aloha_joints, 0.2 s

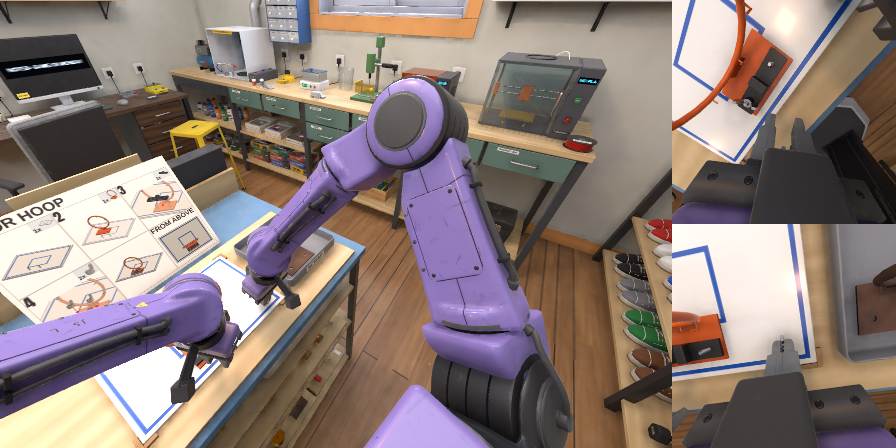R joints 142 19 16 114 -53 -27 46, 514 -203 44, 28 7 -96, 22 -97 0, 3. L joints 119 1 60 97 -51 -71 51, 440 -60 69, 16 2 -99, -80 -59 -13, 24. Torso joints 680. Base. Camera 111 -59 605, 55 -53 -64, -70 -72 0
[2.083, 0.025, 1.047, 1.698, -0.889, -1.248, 0.889, 0.25, 2.471, 0.337, 0.275, 1.997, -0.922, -0.475, 0.797, 0.03, 0.680, 0.000, 0.000, 0.000]

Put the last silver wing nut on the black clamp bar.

[2.171, -0.022, 0.966, 1.706, -0.867, -1.158, 1.263, 0.25, 2.467, 0.337, 0.275, 1.994, -0.922, -0.474, 0.797, 0.00, 0.679, 0.000, 0.000, 0.000]
